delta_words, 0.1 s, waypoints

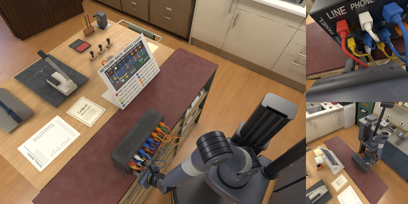R -77 1096 335, -64 63 44, 56 0 83, 15. Base. Camera 2005, 0 82 58, 100 0 0

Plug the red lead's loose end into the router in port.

R left 3 up 1 away 2 tipaway 0 close 15 B500500500
